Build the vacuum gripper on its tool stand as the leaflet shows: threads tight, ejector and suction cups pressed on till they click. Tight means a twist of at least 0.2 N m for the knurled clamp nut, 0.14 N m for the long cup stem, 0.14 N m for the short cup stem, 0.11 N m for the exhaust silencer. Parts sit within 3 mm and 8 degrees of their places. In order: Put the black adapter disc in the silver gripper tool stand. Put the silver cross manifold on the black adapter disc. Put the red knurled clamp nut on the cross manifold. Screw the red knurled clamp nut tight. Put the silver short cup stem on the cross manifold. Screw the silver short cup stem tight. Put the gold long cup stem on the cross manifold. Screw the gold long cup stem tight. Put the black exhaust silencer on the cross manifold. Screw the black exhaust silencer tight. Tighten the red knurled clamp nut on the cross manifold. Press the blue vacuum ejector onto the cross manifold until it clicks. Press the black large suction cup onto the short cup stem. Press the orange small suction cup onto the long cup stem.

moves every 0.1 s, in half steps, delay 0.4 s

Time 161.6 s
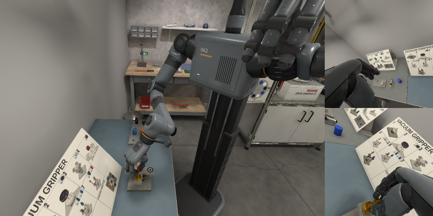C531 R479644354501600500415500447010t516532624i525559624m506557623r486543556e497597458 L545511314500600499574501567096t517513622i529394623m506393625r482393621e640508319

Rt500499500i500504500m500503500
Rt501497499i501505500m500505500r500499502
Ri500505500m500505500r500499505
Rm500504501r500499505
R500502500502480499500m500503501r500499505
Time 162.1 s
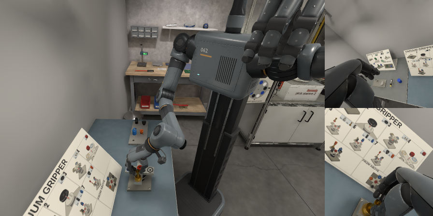C531 R479644353499600500400499502015t516529624i525561624m506560624r486543556e508599443 L545512313500600500574501567096t517513622i529394623m506393625r482393621e640508319

R501502502501450497500t500500501r500499505
R501502502501420497500r500499504e446490571
R499500503500396500500r500499503
R502498503499386498500r500499502e417462581
R502498503499382498500
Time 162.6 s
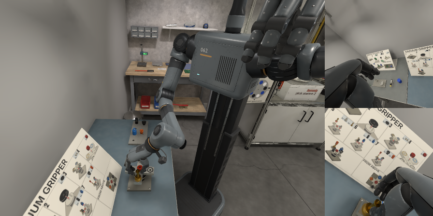C531 R479644353499600501400499496023t517526623i525567624m506566624r487542561e507599445 L545511313500600499574501567096t517513622i529394623m506393625r482393621e640508319

R502498499499382498500
R502500499499382498500e398406520
R500498500498390497500
R497496502498404497500
R497496502499414498500
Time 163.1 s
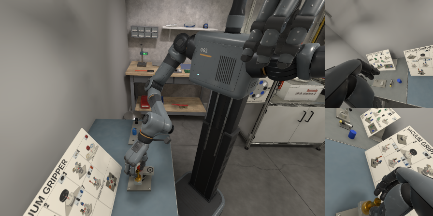C531 R479644354499600501443501418024t517527624i525567624m506567625r487540566e489592463 L545511314500600499574501567096t517513622i529394623m506393625r482393621e640508319

R496498501500416500500e463436443
R497498499502416499500
R503496498501414497500
R503494498501402497500
R502496499501388497500t500504500i500498500m500497500
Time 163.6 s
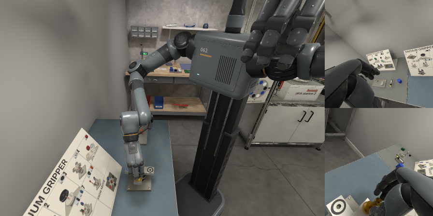C531 R479644354498600500534501406024t517527624i525567624m506567625r487540566e466567460 L545511314500600499574501567096t517513622i529394623m506393625r482393621e640508319

R502498499502382499500t500506500i500496500m500495500
R502498499502382499500t500506500m500495500
R502496499502382499500t500506500i500496500m500495500
R502496499503384501500t500505500i500496500m500495500e563482392
R502498499504398502500t500500499m500500499
